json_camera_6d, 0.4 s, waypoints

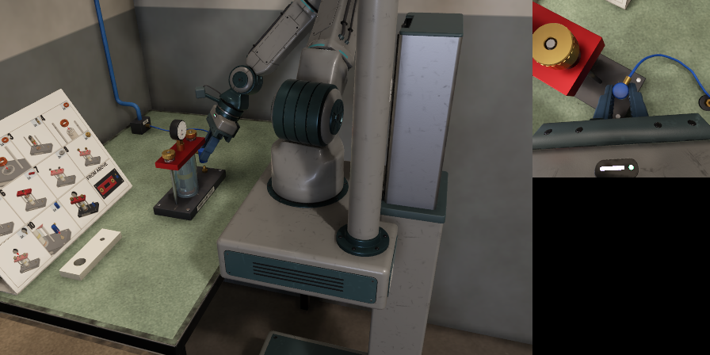R -164 -62 1300, -51 80 30, -26 -48 83, 21. Base. Camera 671, -5 -86 -50
{"arm": {"position": [-0.164, -0.062, 1.300], "rotation": [-0.818, -0.346, -0.458, -0.263, -0.483, 0.835], "gripper": 0.021}, "base": [0.000, 0.000, 0.000]}

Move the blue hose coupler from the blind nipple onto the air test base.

{"arm": {"position": [-0.162, -0.053, 1.306], "rotation": [-0.818, -0.347, -0.458, -0.263, -0.483, 0.835], "gripper": 0.013}, "base": [0.000, 0.000, 0.000]}
